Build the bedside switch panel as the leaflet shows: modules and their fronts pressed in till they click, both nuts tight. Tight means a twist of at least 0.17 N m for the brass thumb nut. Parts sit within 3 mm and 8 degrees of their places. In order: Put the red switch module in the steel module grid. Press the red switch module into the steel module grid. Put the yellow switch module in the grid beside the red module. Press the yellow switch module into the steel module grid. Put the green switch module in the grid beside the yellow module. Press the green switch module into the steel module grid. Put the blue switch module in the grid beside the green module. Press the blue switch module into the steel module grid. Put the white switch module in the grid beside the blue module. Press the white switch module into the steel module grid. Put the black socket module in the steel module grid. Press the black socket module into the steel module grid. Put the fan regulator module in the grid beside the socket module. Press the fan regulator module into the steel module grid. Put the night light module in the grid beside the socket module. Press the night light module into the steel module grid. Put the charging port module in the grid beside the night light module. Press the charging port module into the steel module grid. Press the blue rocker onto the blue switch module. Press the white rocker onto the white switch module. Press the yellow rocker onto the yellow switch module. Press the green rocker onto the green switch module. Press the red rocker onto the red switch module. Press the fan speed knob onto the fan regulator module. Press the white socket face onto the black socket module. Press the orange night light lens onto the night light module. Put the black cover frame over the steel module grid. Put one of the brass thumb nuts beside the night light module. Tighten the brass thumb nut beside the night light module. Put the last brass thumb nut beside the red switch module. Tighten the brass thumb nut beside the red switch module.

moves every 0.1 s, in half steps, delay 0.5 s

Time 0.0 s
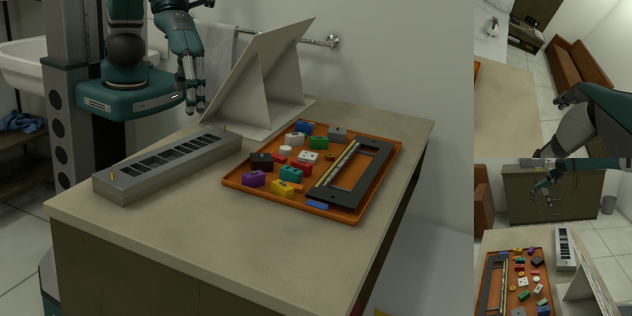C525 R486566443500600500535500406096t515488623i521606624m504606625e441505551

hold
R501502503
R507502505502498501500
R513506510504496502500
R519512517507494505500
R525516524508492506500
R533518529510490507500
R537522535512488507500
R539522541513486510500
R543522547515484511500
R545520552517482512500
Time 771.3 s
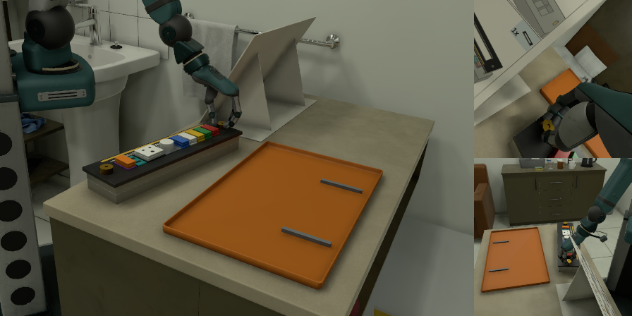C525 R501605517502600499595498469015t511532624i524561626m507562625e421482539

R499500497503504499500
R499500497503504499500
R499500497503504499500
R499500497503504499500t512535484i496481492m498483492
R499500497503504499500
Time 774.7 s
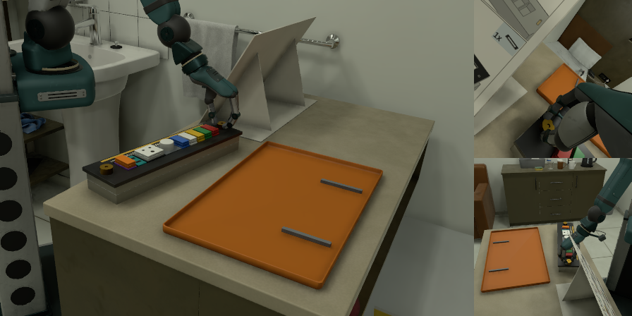C525 R500605517504600506591498460016t513531624i524562626m505562625e421482539

R501462498t501495500
R500476500i501501500
Rt501501500
R500498500
hold
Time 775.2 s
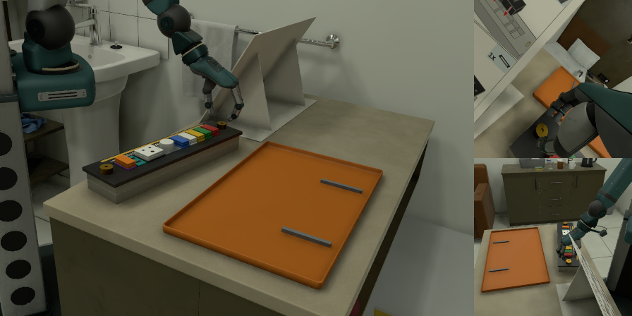C525 R500598517505600506591498459042t514518624i523575625m505575625e417480540

hold
R500500496t500488500i500512500m500512499
R501500492t500476500i500523500m500524499
R503502484497500501500t501478500i499523500m500526500
R504502476t500483498
R506500466497502503500i500507498
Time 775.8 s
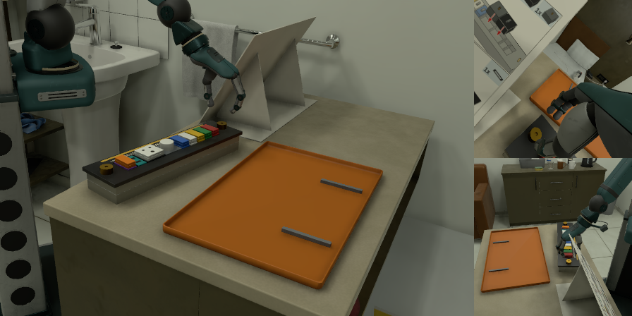C525 R500594517504600506591498459046t515516624i524577625m506578626e412479542

R505498457495502502500i500503499
R506498446494502504500
R506500440494502504500
R507500431492502503500
R507496423492502503500
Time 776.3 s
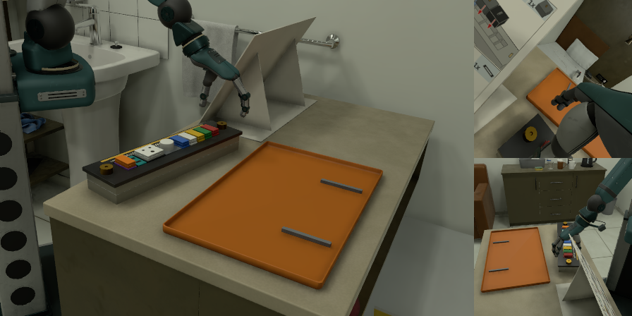C525 R501594514504600504591498459096t515492624i523603625m506605626e413479541

R505496417491504505500
R503498416491504505500
R505500413491502505500
R508504405491502505500
R508508399490504502500
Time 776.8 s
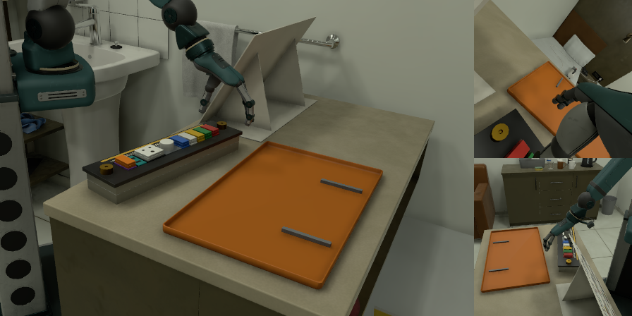C525 R503594499501600499590499457096t515488623i524606624m506606626e417481536

R508512395490504502500
R506512394490504502500
R503514395490502502500
R503516397490502502500
R501518400490502502500
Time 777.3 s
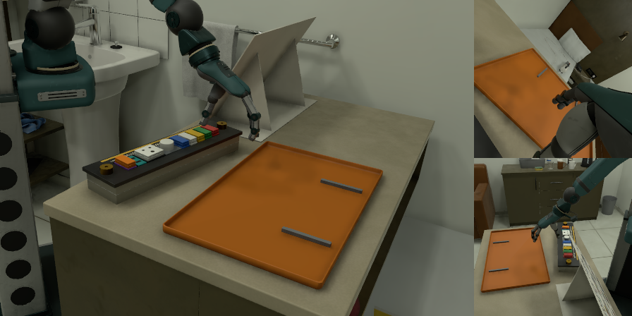C525 R505594477496600492589500455096t515488623i524606624m506606626e423485528

R498520402490502502500
R497520401492504503500
R497518405493504501500
R501518411493502501500
R501518420493502501500
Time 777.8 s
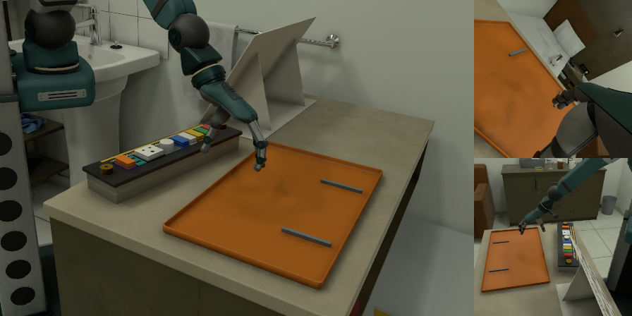C525 R507597452493599485588499453096t515488623i524606624m506606626e430493515

R502518425493502501500
R501516431494502499500
R500516439494502499500
R500514448
R500512454496500500500
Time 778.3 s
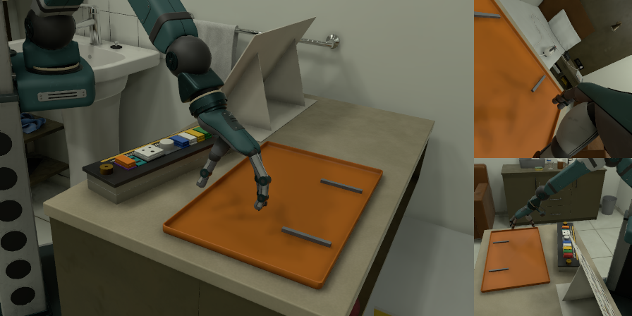C525 R507602424489597479587499450096t515488623i524606624m506606626e434505502

R500510463
R499508471497500501500
R500504480
R499500487498500499500
hold
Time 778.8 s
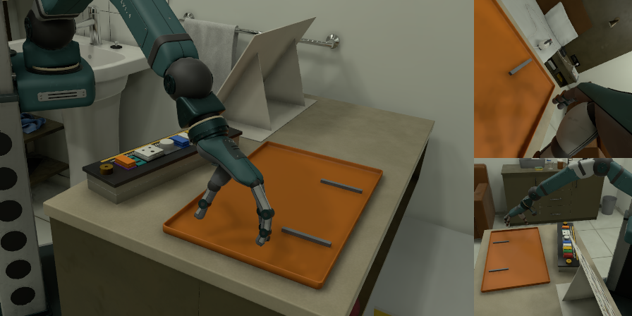C525 R508607407488596475586497448096t515488623i524606624m506606626e437517493

hold
R500500500
hold
hold
hold
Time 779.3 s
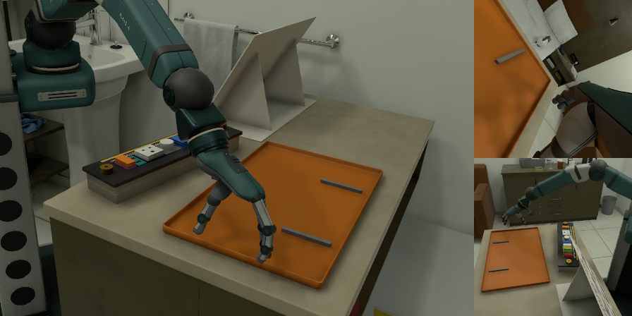C525 R508609400487595473586497448096t515488623i524606624m506606626e438523489

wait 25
R499502502
R499506502
R499510502
R499512502
R499512502
R501512503
R502512501
R502510501
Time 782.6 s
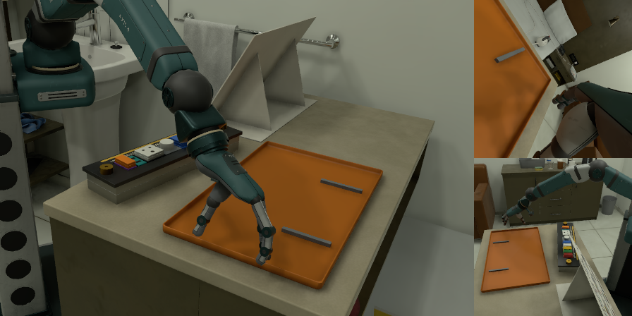C525 R508609399487595473586497448096t515488623i524606624m506606626e438523489

R499510502
R499512502
R501512503
R500510500
R499510502
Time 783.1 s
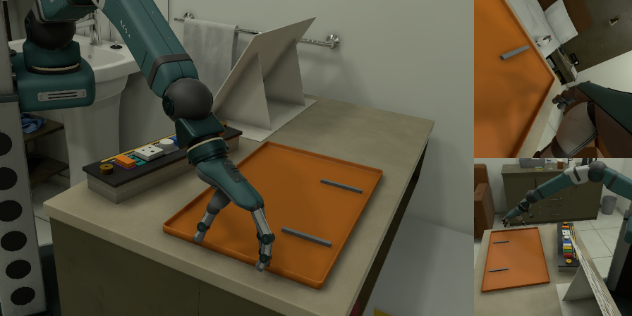C525 R508613400487595473586497448096t515488623i524606624m506606626e438524489

R500508500
R500506500
hold
hold
hold
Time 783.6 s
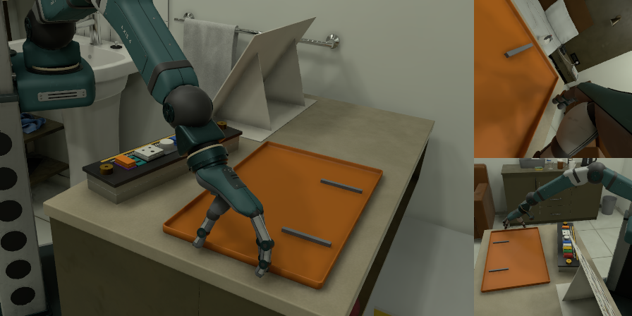C525 R508616400487595473586497448096t515488623i524606624m506606626e439525488

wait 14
R501500503
R503500503
R505500504501500498500
R504498506
R504498506
R505498509503500499500
R505502513
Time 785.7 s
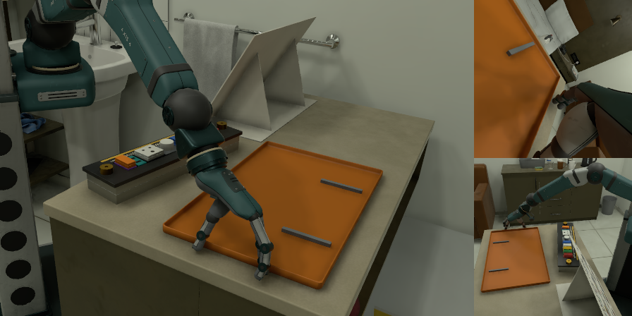C525 R508617400487595473586497448096t515488623i524606624m506606626e439526488

R505500513t502499500
R505500513503500499500
R507502514
R510502517503500499500t502500500
R509502519503500499500
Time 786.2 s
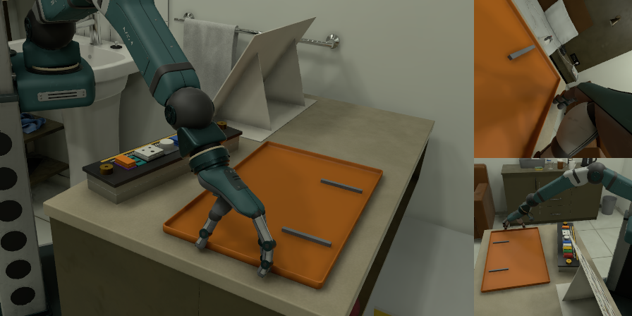C525 R509617402488596474585496448096t514488623i523606624m506606626e439526489

R509500519503500499500
R511500520503500499500
R513500521503500497500t501501500i501500500
R513500521
R513500521503500497500
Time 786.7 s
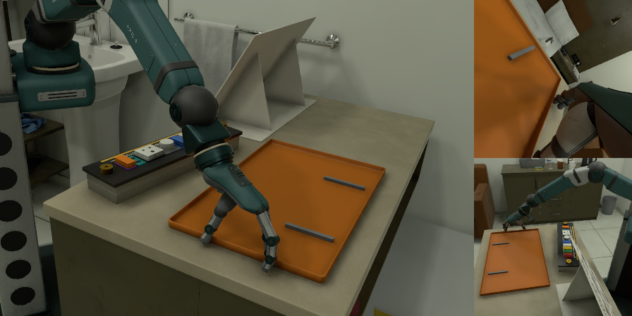C525 R511617406489596475585497448096t515487623i523606624m506606626e440524490

R514500523t501500500
R513500525503500499500
R515500526505500498500
R515500526t501501500
R514498528503500497500t501502500
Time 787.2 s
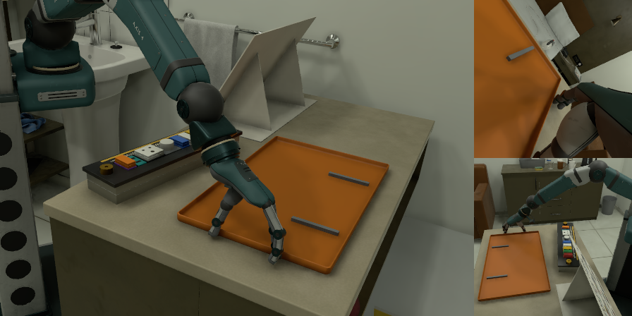C525 R514617411490597478585497448096t515488623i524606624m506606626e441522492

R512498527503500497500t501503500
R513498525t501503500
R516500524504500500500t501503501
R515500526505500498500
R514500528
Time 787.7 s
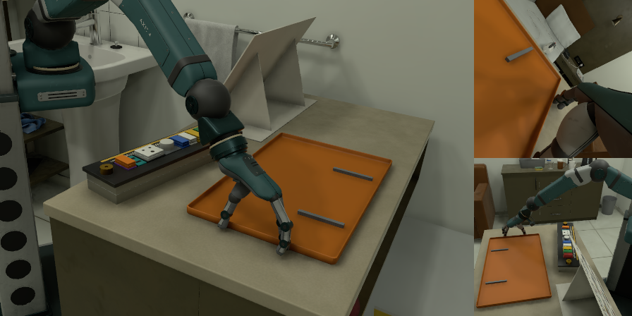C525 R517617418492598481585497448096t515488623i524606624m506606626e443521495

R514500528503500497500
R515500526
R515500526503500499500i500499500
R514502523503500499500
R514502523503500499500
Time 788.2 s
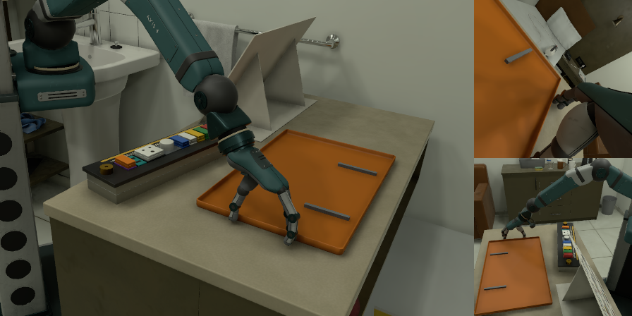C525 R521617425493598484585497447096t516492623i524606624m506606626e444519497

R514502523503500499500
R511502524503500499500
R512502523503502497500i500499500
R511500520i500498501
R511500520503500499500t501499500i499497501
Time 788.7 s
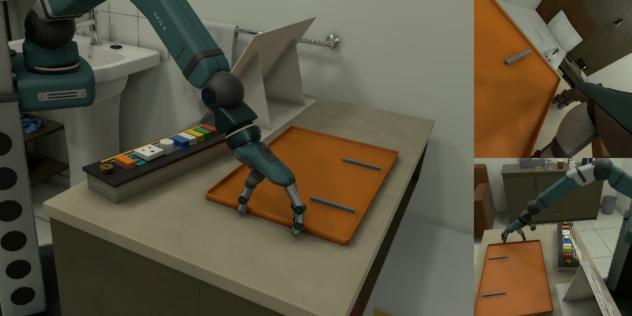C525 R525617431495599486585497448096t516493624i524605624m506606626e445518500

R509500519t501499499i500501500
R510500517503500499500
R510500517503500499500t501500500
R508500517503500499500
R507500514
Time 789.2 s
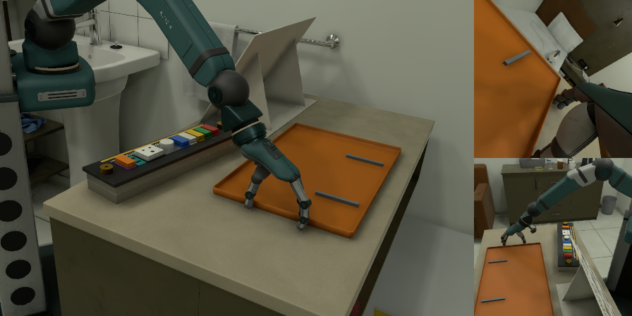C525 R528617437497599489585497447096t516493624i524604624m506606626e447517502

R506500511t501501500i501501500
R507500509
R505498509503500499500
R506500507
R505500504
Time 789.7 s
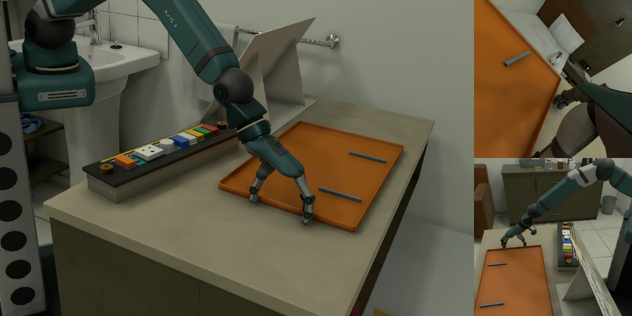C525 R531617442497600491585498447096t516493623i523605624m506606626e448516504

R505500504t500499500
hold
hold
Ri500499500
Rt500501500
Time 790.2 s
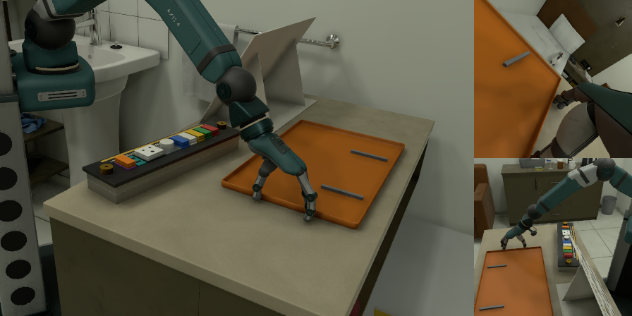C525 R532617444498600493585498447096t516494623i524606624m506606626e448516505

hold
hold
Rt500497501i500501500
Rt499495500
Rt499495499i500500499
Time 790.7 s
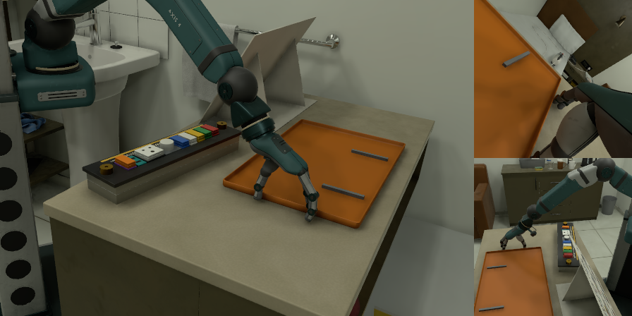C525 R533617445498600493585498447096t516493623i524606624m506606626e449516505

Ri500499500
hold
Ri500501500
hold
hold
hold
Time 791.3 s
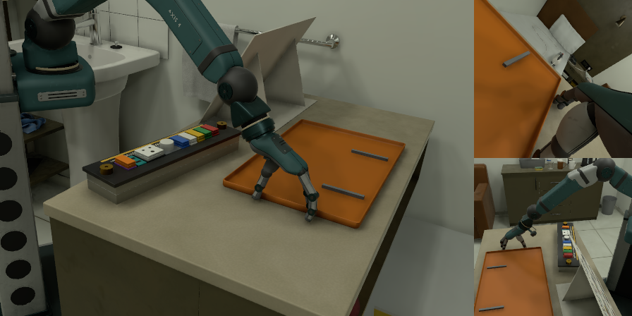C525 R533617445498600493585498447096t515489623i524606624m506606626e449516505

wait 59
R498496499
R497492497
R494484493
R493476491497500501500
R490468487
R487462486
R481452490499502502500
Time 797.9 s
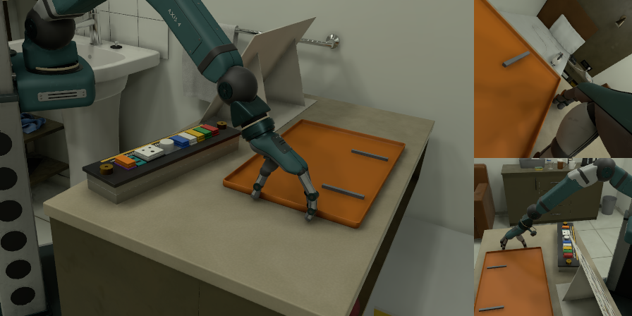C525 R532617445498600493585498447096t515488623i524606624m506606626e448516505

R472446499
R467442512500502500500
R463442526503504499500
R463436532504504500500
R463430532504504502500
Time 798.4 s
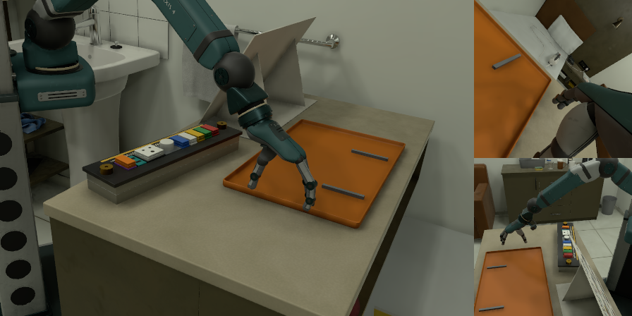C525 R530609442497600491585498447096t515488623i524606624m506606626e446513506

R457428530504504502500
R453428530504504502500
R445430537504504502500
R439434546504504500500
R434444552503504499500
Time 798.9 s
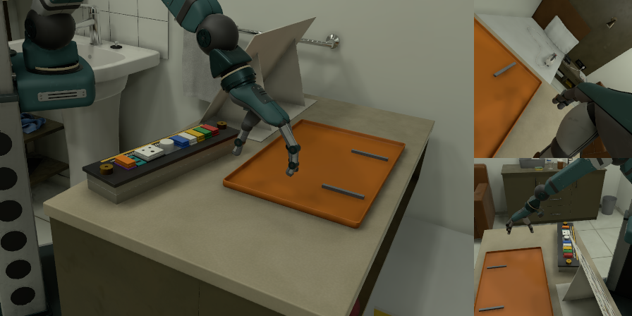C525 R521593447497600493583498444096t515488623i524606624m506606626e437500512

R432454558503504499500
R429464559504504500500
R428468556504504500500
R431466555
R435464555502504501500
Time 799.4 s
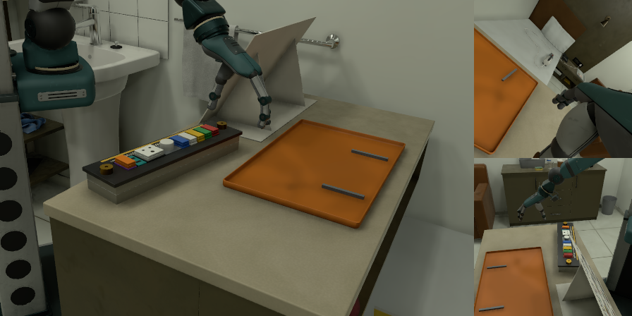C525 R506575457498600495581499441096t515488623i524606624m506606626e422486523

R439466550504504500500
R444470546
R448474541502502501500
R451476538502502501500
R457480534502502501500
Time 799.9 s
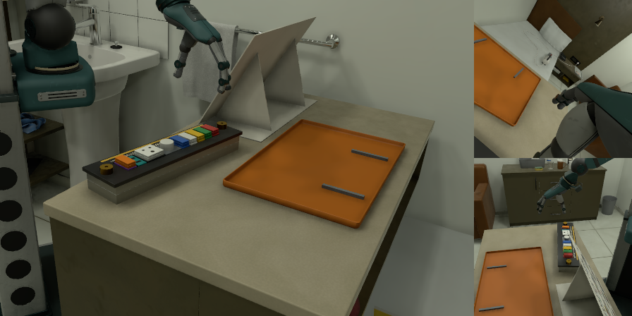C525 R488565472499600497579499439096t515488623i524606624m506606626e403477539

R464482528502502501500
R471486522502502501500
R478490517502502501500
R486492512
R493496506
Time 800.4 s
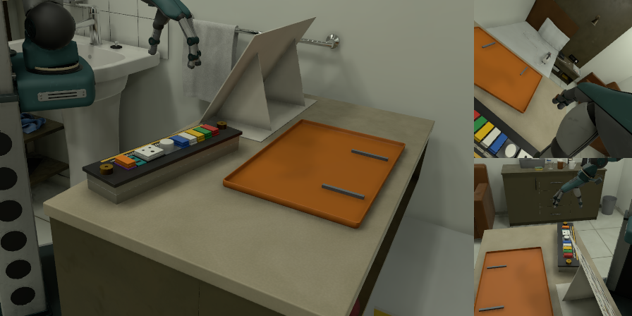C525 R474558484500600498577499437096t515488623i524606624m506606626e386476553

R498498504
hold
hold
hold
hold
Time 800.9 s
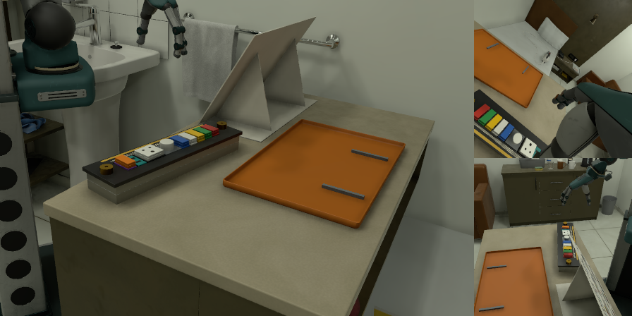C525 R468555489500600499576500436096t515488623i524606624m506606626e378477560

hold
hold
hold
hold
hold
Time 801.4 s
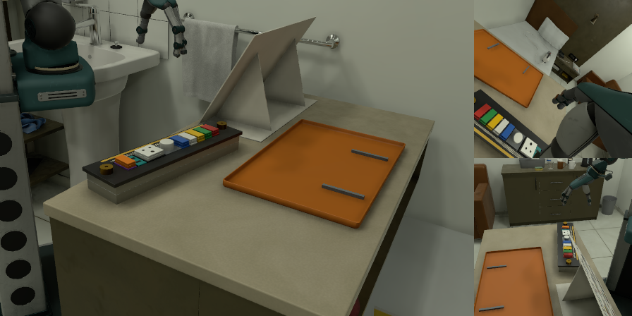C525 R467555489500600500577500436096t515488623i524606624m506606626e378477560

hold
hold
hold
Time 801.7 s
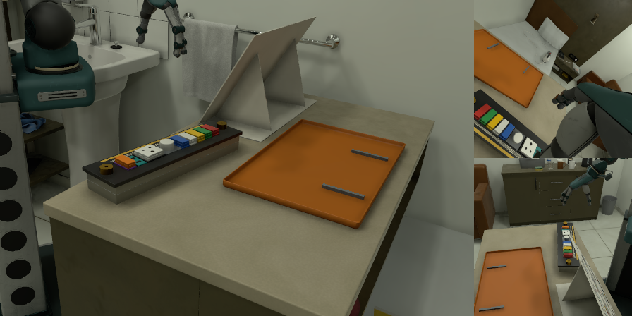C525 R467555489500600500577500436096t515488623i524606624m506606626e378477560

hold
hold
hold
hold
hold
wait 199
done
